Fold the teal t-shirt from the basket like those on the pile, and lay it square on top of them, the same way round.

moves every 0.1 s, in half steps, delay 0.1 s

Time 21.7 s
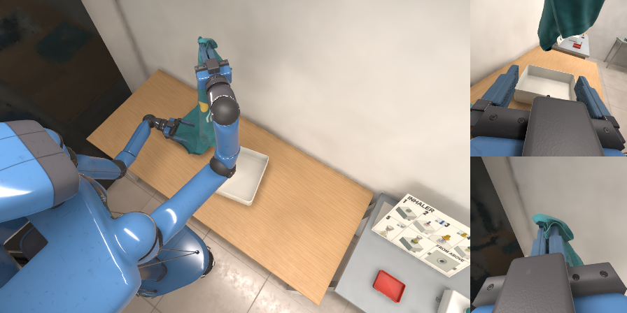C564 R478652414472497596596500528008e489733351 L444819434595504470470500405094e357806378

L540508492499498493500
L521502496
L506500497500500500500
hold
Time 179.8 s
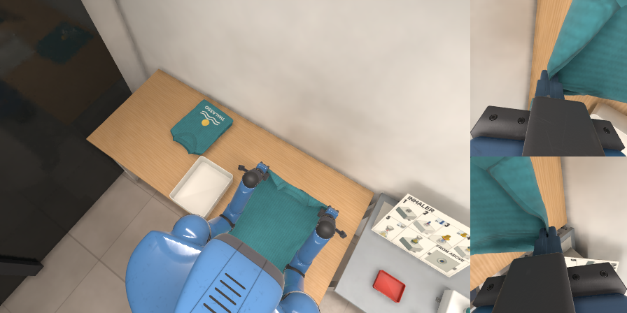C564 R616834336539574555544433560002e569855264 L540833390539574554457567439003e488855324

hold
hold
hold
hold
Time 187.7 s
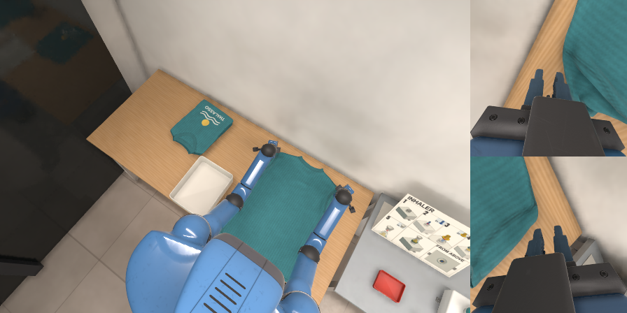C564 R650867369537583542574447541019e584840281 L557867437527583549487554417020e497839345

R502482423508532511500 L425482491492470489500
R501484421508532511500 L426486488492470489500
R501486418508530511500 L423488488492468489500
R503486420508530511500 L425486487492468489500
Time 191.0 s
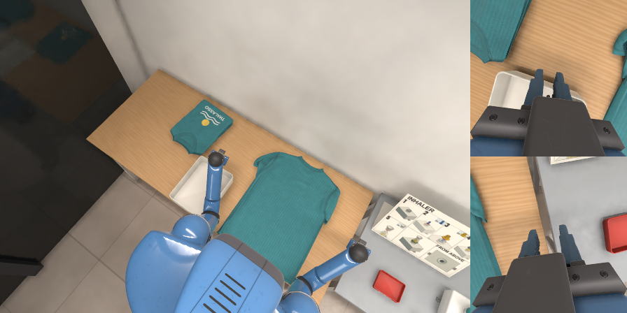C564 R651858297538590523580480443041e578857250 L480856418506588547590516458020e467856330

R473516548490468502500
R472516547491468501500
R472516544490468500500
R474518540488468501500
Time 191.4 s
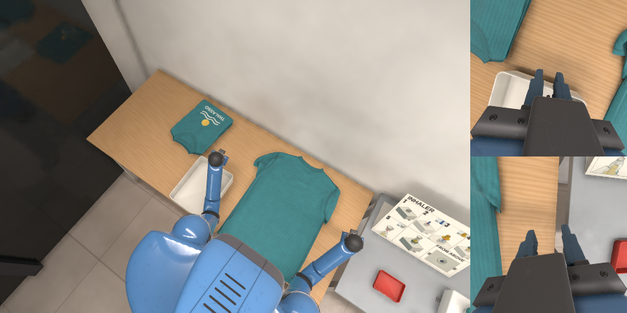C564 R645862308531592524591477466041e577857254 L480856418506588547590516458020e467856330

R476518536488468501500
R478516535491468501500
R482516530491468501500
R484518526488468501500
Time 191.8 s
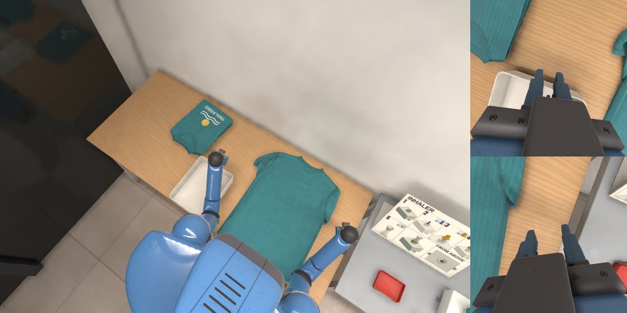C564 R639866316525594523597476492041e577856257 L480856418506588547590516458020e467856330

R486520525488468501500
R487520524491468501500
R488520521491468501500
R487518519491468501500
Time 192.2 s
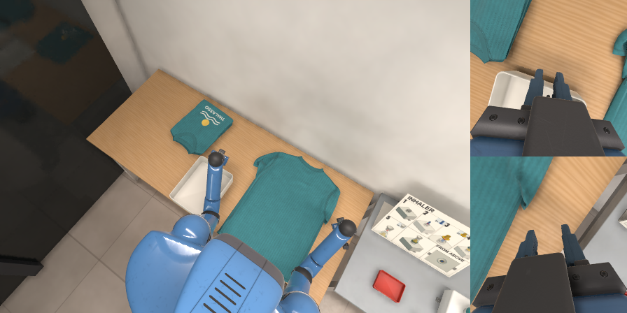C564 R636870322519596520596477518041e578854260 L480856418506588547590516458020e467856330

R487518516491468501500
R487518516490468502500
R489520515490468502500
R490520514491468501500
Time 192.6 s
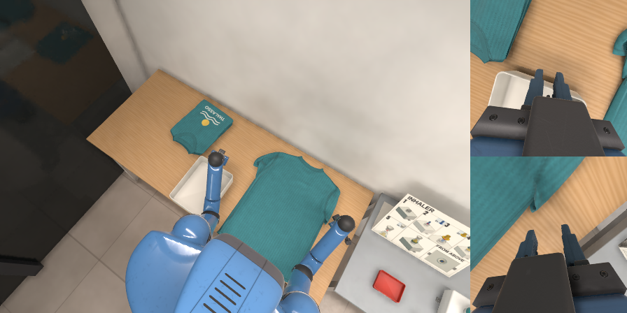C564 R634875326513598517588481543041e578853263 L480856418506588547590516458020e467856330

R491520511491468501500
R491520511490468502500
R494520509490468502500
R496518505491468501500
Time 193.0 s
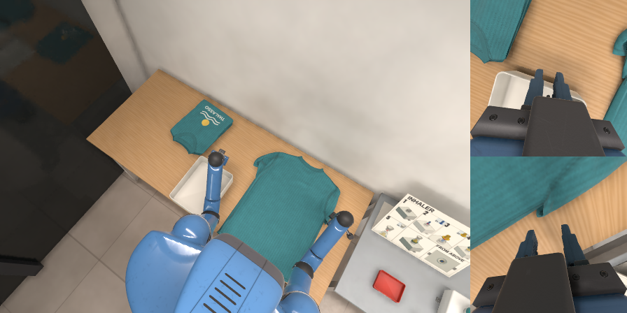C564 R632879329508599512575487564041e579852266 L480856418506588547590516458020e467856330

R497516502493474500500
R498510501496482501500
R500504500
R500500500500498500500
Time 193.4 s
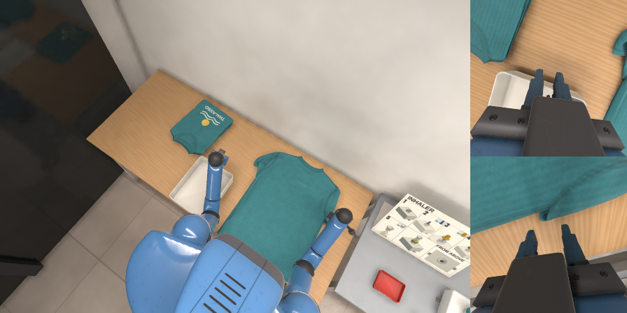C564 R631883330505600507561491579041e580851267 L480856418506588547590516458020e467856330

hold
hold
R497508500497500500488
R496518498496498501500
R495528496493496505500
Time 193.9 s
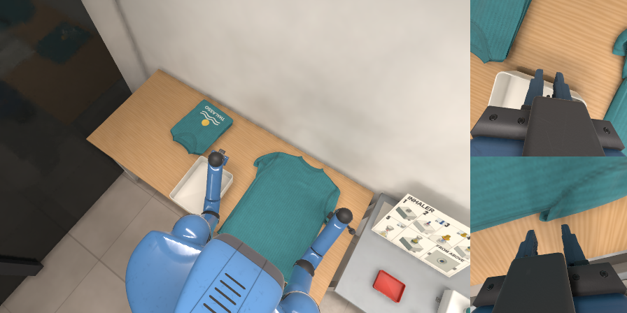C564 R631884330505600506560492579041e580851267 L480856418506588547590516458020e467856330

R492534496492496506500
R495534496493496505500
R499530498495496503500
R499526498497498502500
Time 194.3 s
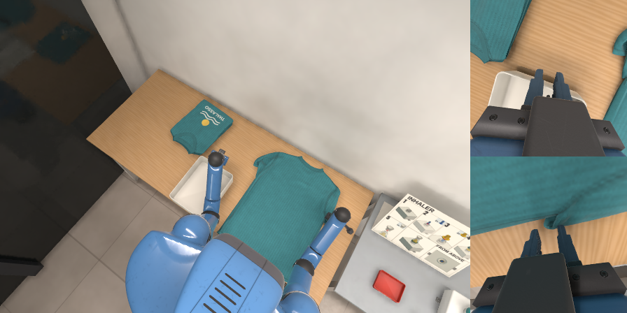C564 R630891329501600501558498581029e580850268 L480856418506588547590516458020e467856330

R499522498
R499518498
R500512500
R500508500
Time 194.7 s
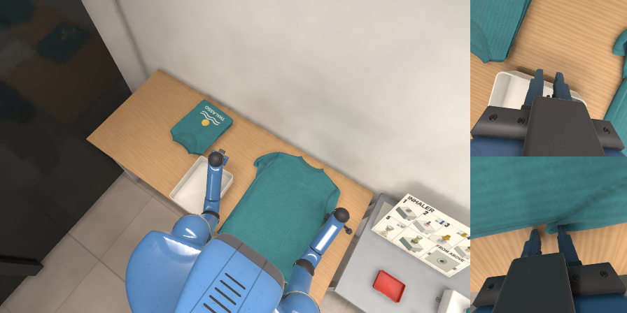C564 R629896329500600500557500582029e580850268 L480856418506588547590516458020e467856330

hold
hold
R502508499498500501471
hold
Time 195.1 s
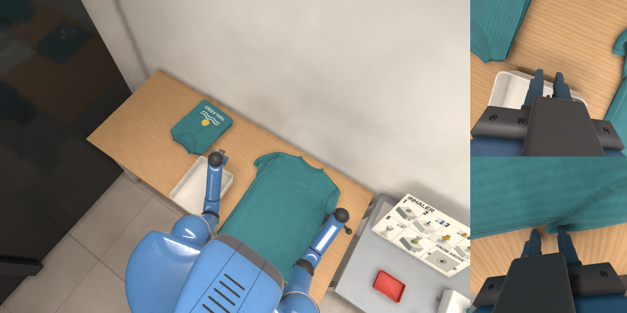C564 R629896329501600500557499582029e580850268 L480856417506588547590516458020e467856330

hold
hold
hold
hold
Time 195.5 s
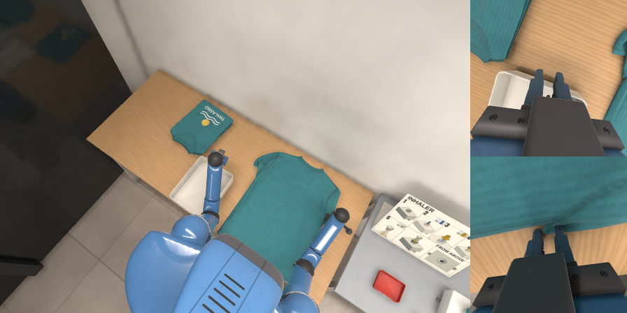C564 R630896329500600501557499582014e580850268 L480856417506588547590516458020e467856330

hold
R498508497
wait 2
R504502492
R512498486496500501500
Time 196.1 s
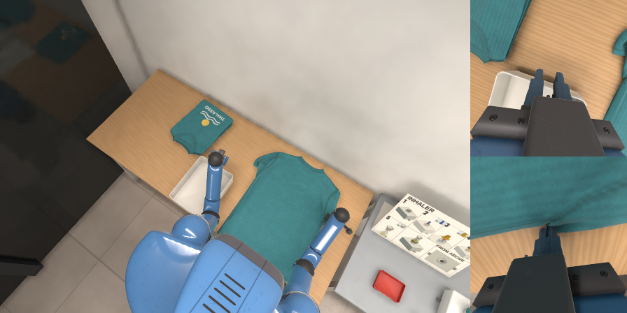C564 R630896329500600500557499582002e580850268 L480856418506588547590516458020e467856330

R519496485
R522494487
R525492490
R523492494
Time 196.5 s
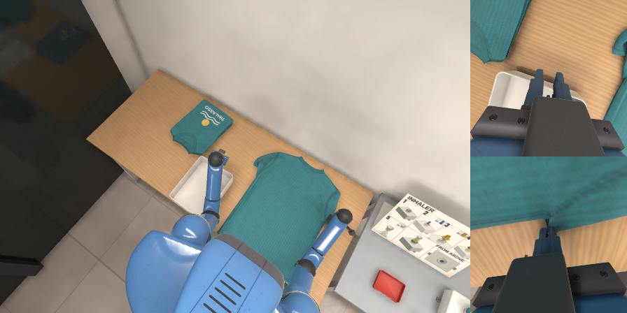C564 R633895326500600499557501582002e582850268 L480856418506588547590516458020e467856330

R512496496
hold
hold
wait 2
R508496501500496500500
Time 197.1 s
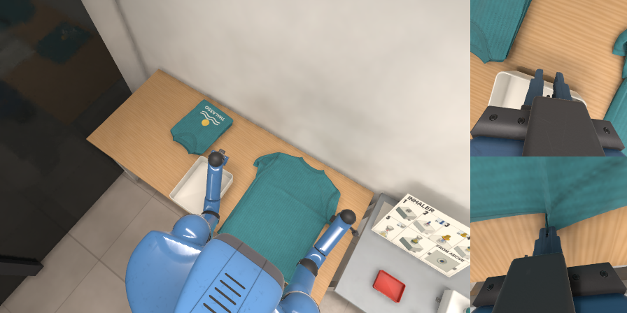C564 R636894326500600499557501582002e583849268 L480856418506588547590516458020e467856330

R516492501501490502500
R522488507503484500500
R528488512502480499500
R530492518502476499500
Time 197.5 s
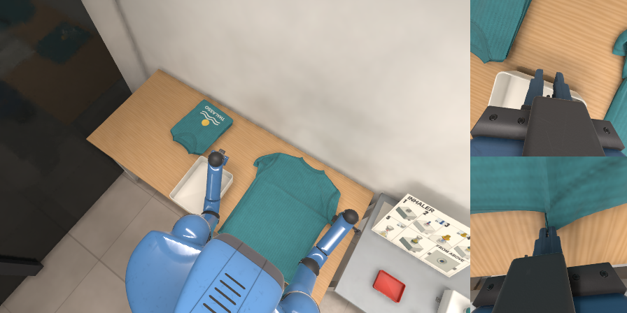C564 R639893326500600499551501586002e585847269 L480856418506588547590516458020e467856330

R529496524503474500500
R528496527500476500500
R526496526500480500500
R518498522502484499500
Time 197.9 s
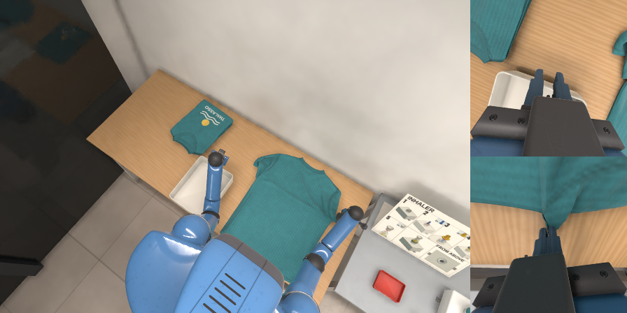C564 R646891331499600500535500594002e591841274 L480856418506588547590516458020e467856330

R513500515502488499500
R506500508
hold
hold
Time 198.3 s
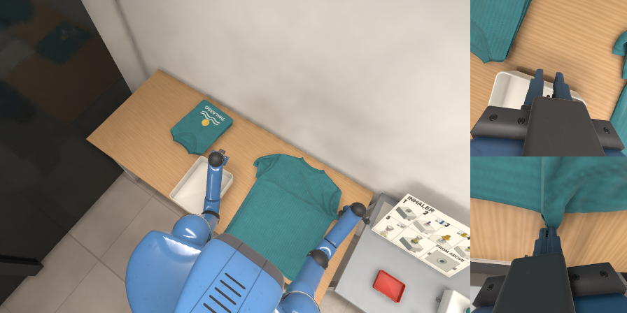C564 R649891335500600500526500596002e594838277 L480856418506588547590516458020e467856330

hold
R492500496500506500500
R484500491500512500500
R476504487499518498500
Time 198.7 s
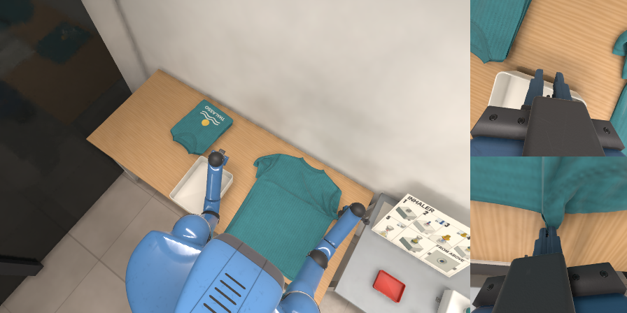C564 R648891334500600501529500596002e593838276 L480856418506588547590516458020e467856330

R470506485497524500500
R464508484498526501500
R464508484500526500500
R471506486500522500500
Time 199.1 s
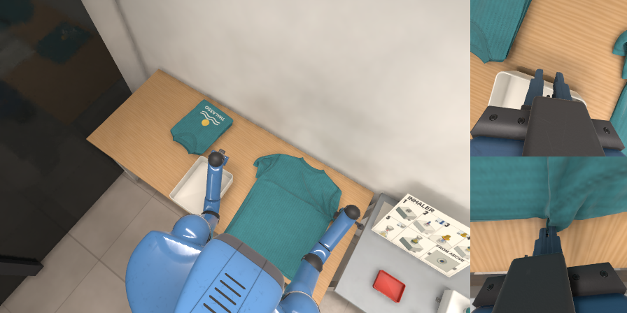C564 R641893331500600500546500589002e588844273 L480856418506588547590516458020e467856330

R480502492498516501500
hold
R497502500
hold
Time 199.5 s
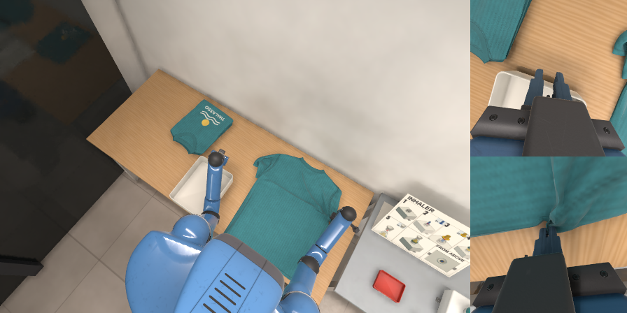C564 R637893330500600499554501584002e585847271 L480856418506588547590516458020e467856330

hold
R499498498502500499523
hold
hold
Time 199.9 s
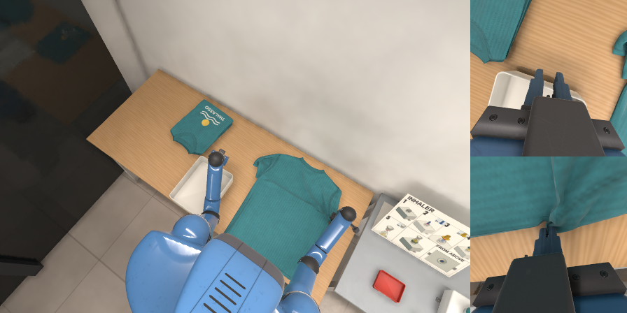C564 R637893329500600500554500584002e585847271 L480856418506588547590516458020e467856330

hold
hold
hold
R500500500
hold
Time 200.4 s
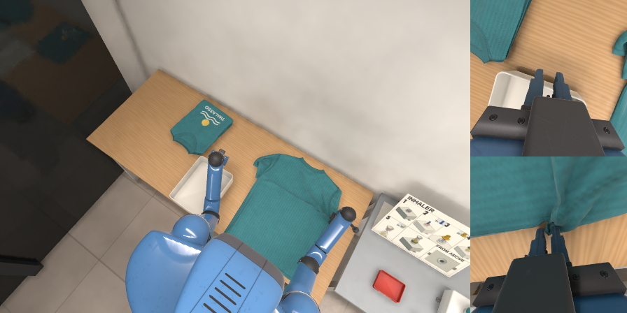C564 R637893329500600500554500584019e585847270 L480856418506588547590516458020e467856330

hold
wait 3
R505482494503502500500
R511466488506506498500
R512456479509516496500
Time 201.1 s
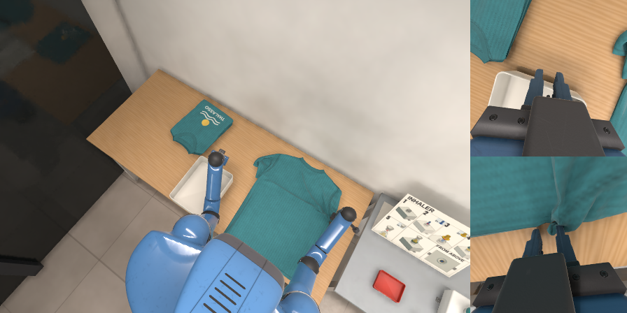C564 R638892329500600501555499584025e585847270 L480856418506588547590516458020e467856330

R511452470512524496500
R509454467512530496500
R508462470510534498500
R507466471510534498500
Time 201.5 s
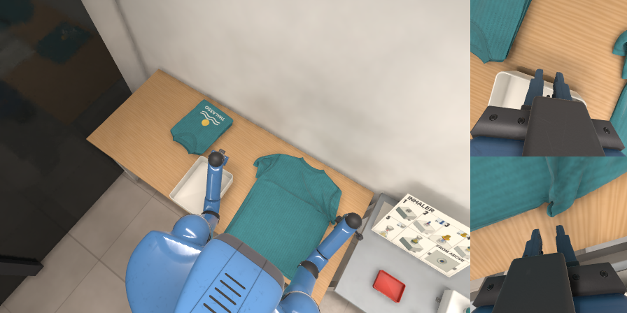C564 R640882323504600509568491573025e584850265 L480856418506588547590516458020e467856330

R507468468510534498500
R504472468512534499500
R504474468512534499500
R500476466510534498500
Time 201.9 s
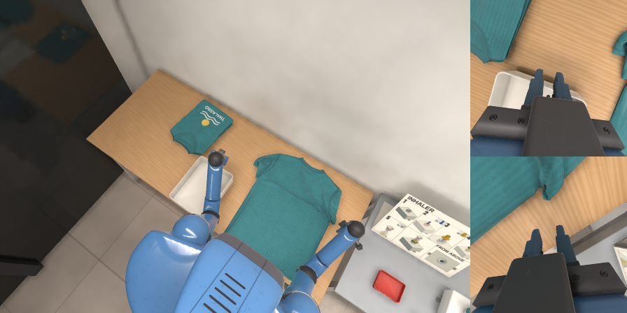C564 R641875317509598516584484551025e582853260 L480856418506588547590516458020e467856330

R498478465510534498500
R493480466512534499500
R491482467512534499500
R489488466510534498500
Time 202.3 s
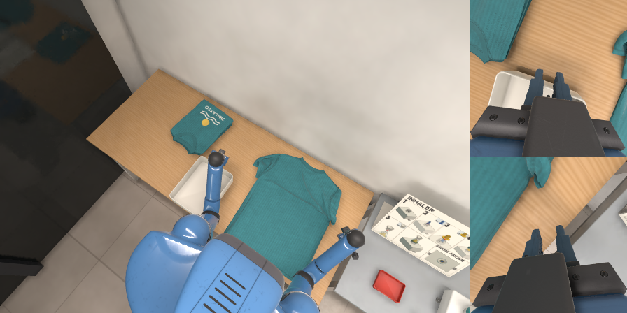C564 R641870309516597521594479526025e579856254 L480856418506588547590516458020e467856330

R484492467510532498500
R486494473509526499500
R489496481506518498500
R496500491503510500500
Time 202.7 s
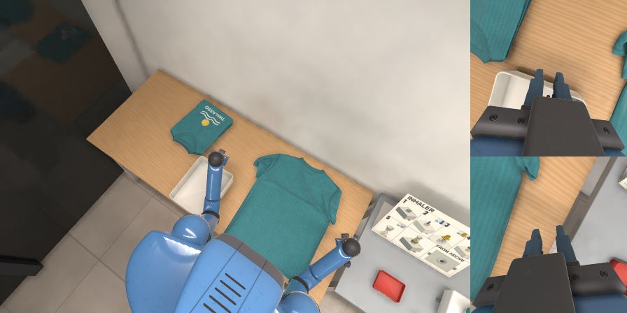C564 R638868302523594524597476501025e573859249 L480856418506588547590516458020e467856330

hold
R500500500
hold
R500500503500500500518
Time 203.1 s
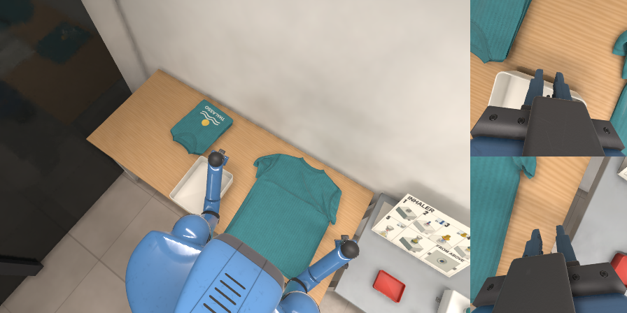C564 R637868301523594524597477497025e572860248 L480856418506588547590516458020e467856330

R503500518501504502500
R506500537502508503500
R511502561503512505500
R515504580506516505500
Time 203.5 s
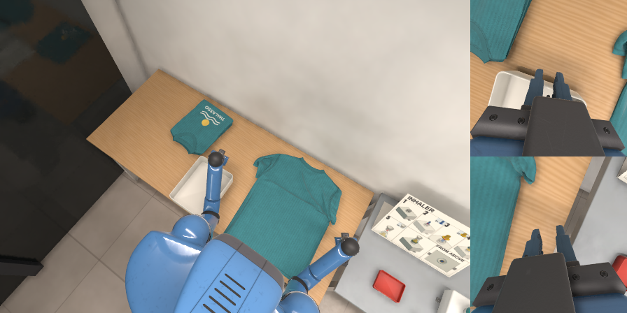C564 R638868305523594524597478494029e573859250 L480856417506588547590516458020e467856330

R518504588506518505500
R516506586507520507500
R516510586507520507500
R518514585507520507500
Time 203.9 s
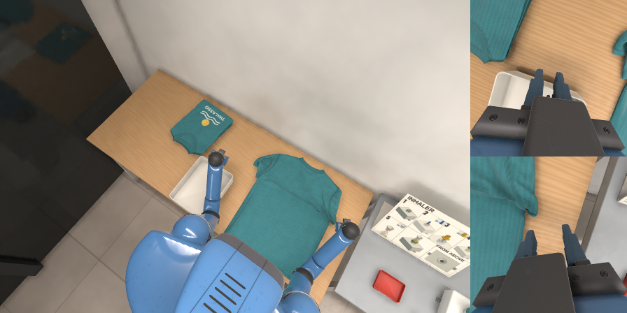C564 R642869323522594525596483479043e579854260 L480856418506588547590516458020e467856330

R517518583509522509500
R517520581509524509500
R516522572506520508500
R514526561501514509500
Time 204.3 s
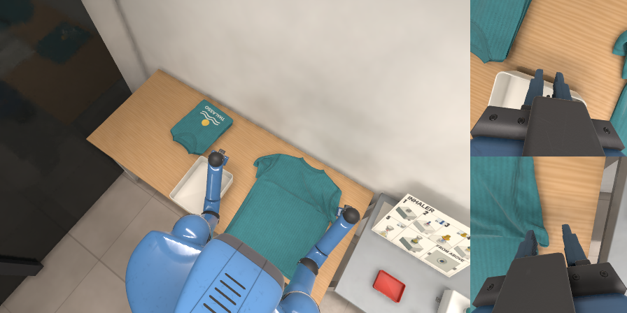C564 R646873342520594527592491463043e584847270 L480856418506588547590516458020e467856330

R511532554500510507500
R512536548499508506500
R510542542497508507500
R506546537497510510500
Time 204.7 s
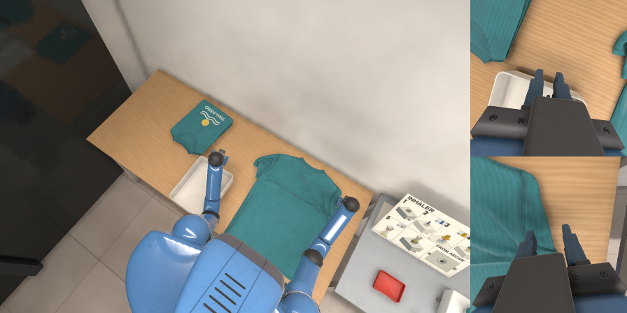C564 R649881354517596524589496455043e589839279 L480856418506588547590516458020e467856330

R503542522497508507500
R502536506500504503500
R499532498
R499530496
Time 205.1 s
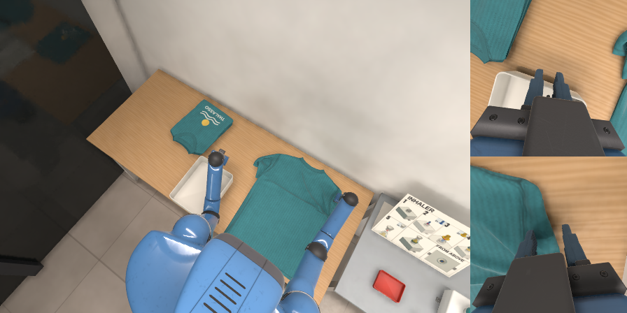C564 R649890360513597521587499450043e592833284 L480856418506588547590516458020e467856330

R500524497
R502518499
hold
hold
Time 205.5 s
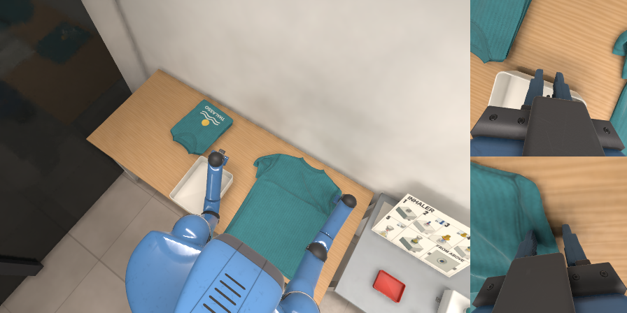C564 R650895359513597522587500450043e592833284 L480856418506588547590516458020e467856330

hold
hold
R495506503500500500460
R487506506500500500460
R482506510499500498460
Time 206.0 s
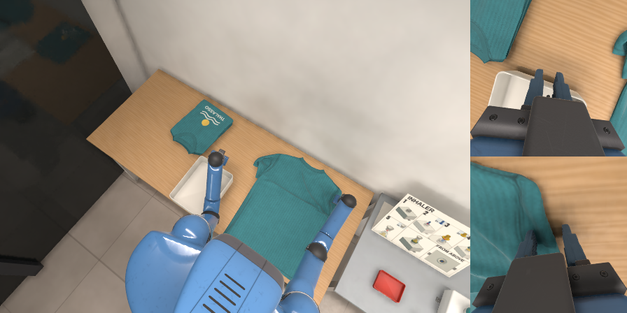C564 R649895360513597523587500450043e592833284 L480856417506588547590516458020e467856330

R483506507
R489506505499500498470
hold
hold
